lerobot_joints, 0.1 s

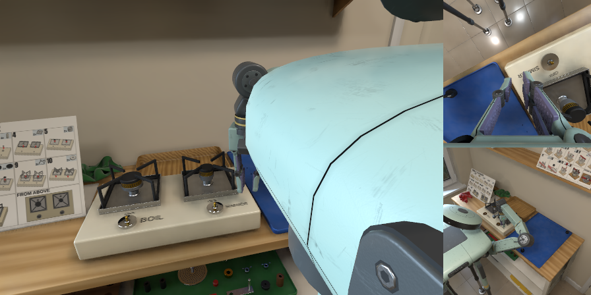R joints 55 113 -56 129 -51 98 -73, 500 102 133, 1 1 -100, 39 92 1, 21. Torso joints 582. Base. Camera 6 233 443, 91 -13 -39, -15 -99 -4
{"j1.pos": 54.9, "j2.pos": 113.4, "j3.pos": -56.0, "j4.pos": 128.6, "j5.pos": -50.7, "j6.pos": 98.4, "j7.pos": -73.0, "grip.pos": 18, "t1.pos": 581.6, "forward.pos": 0.0, "left.pos": 0.0, "turn_left.pos": 0.0}

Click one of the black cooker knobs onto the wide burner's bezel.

{"j1.pos": 60.8, "j2.pos": 112.7, "j3.pos": -55.1, "j4.pos": 129.9, "j5.pos": -50.0, "j6.pos": 99.2, "j7.pos": -68.7, "grip.pos": 18, "t1.pos": 581.7, "forward.pos": 0.0, "left.pos": 0.0, "turn_left.pos": 0.0}
